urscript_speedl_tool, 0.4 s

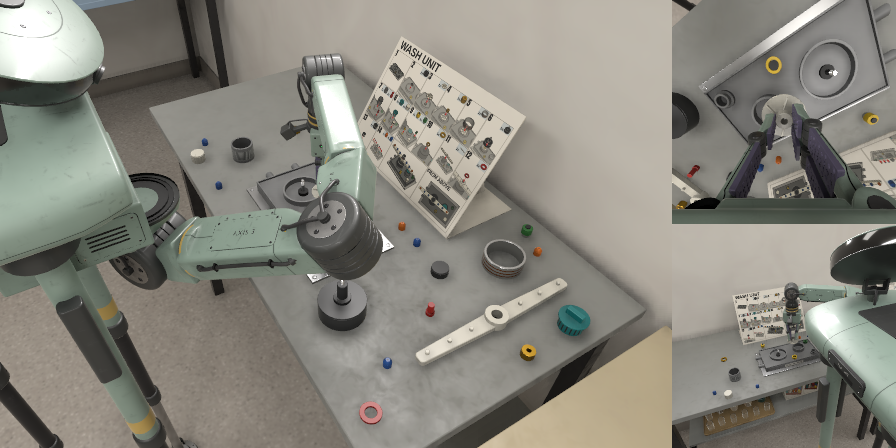R -24 701 861, 0 100 0, 1 0 100, 20. Base. Camera 824, 0 69 72, 100 0 0

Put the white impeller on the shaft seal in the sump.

speedl(in_tool([0.122, 0.156, -0.002, -0.01, 0.01, -0.21]), a=5)
rq_move(229)
set_base([0.000, 0.000, 0.000])
